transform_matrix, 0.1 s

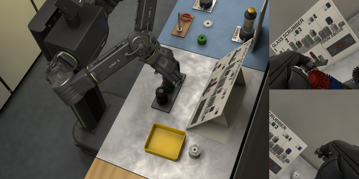R 554 -131 435, 0 0 -100, 100 0 0, 81, tips 13 -10 103, 18 89 104, 3 90 105, -11 90 102, -24 88 86. L 464 41 221, 1 0 -100, -98 -19 0, 33, tips 14 -16 104, 20 -62 105, 4 -62 105, -9 -36 47, -18 -35 43. Base. Camera 889 -799 1555, -32 43 -84, 90 42 -13
right matrix: 0.001 1.000 -0.003 0.554 1.000 -0.001 -0.001 -0.131 -0.001 -0.003 -1.000 0.435; gripper: 0.081; thumb: 0.013 -0.010 0.103; index: 0.018 0.089 0.104; middle: 0.003 0.090 0.105; ring: -0.011 0.090 0.102; little: -0.024 0.088 0.086
left matrix: 0.187 -0.982 0.006 0.464 -0.982 -0.187 -0.005 0.041 0.006 -0.005 -1.000 0.221; gripper: 0.033; thumb: 0.014 -0.016 0.104; index: 0.020 -0.062 0.105; middle: 0.004 -0.062 0.105; ring: -0.009 -0.036 0.047; little: -0.018 -0.035 0.043
base: 0.000 0.000 0.000

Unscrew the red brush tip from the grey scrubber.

right matrix: 0.001 1.000 -0.001 0.554 1.000 -0.001 -0.002 -0.131 -0.002 -0.001 -1.000 0.435
left matrix: 0.458 -0.889 -0.001 0.463 -0.889 -0.458 0.003 0.041 -0.003 0.000 -1.000 0.220; gripper: 0.018; thumb: 0.016 -0.047 0.093; index: 0.017 -0.044 0.100; middle: 0.005 -0.046 0.099; ring: -0.009 -0.035 0.047; little: -0.018 -0.034 0.043
